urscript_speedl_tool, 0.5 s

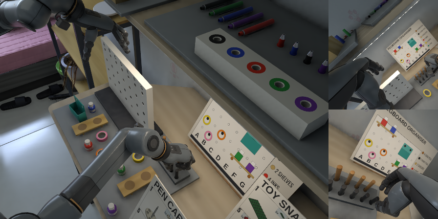R 40 822 525, 0 100 0, 96 0 30, 27, tips 17 25 123, 25 69 125, 6 68 124, -13 40 67. L -166 489 687, 0 100 0, -90 0 -44, 96, tips 17 13 122, 29 -106 123, 6 -107 125, -18 -107 121. Camera 921, 0 73 69, 100 0 0

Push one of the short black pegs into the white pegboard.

speedl(in_tool([0.003, -0.002, 0.060, 0.00, 0.00, 0.00]), a=5) # right
rq_move(184) # right
set_thumb([0.000, 0.000, 0.000]) # right
set_index([0.000, 0.000, 0.000]) # right
set_middle([0.000, 0.000, 0.000]) # right
set_ring([0.000, 0.000, 0.000]) # right
speedl(in_tool([0.000, 0.000, 0.000, 0.00, 0.00, 0.00]), a=5) # left
rq_move(0) # left
set_thumb([0.000, 0.000, 0.000]) # left
set_index([0.000, 0.000, 0.000]) # left
set_middle([0.000, 0.000, 0.000]) # left
set_ring([0.000, 0.000, 0.000]) # left
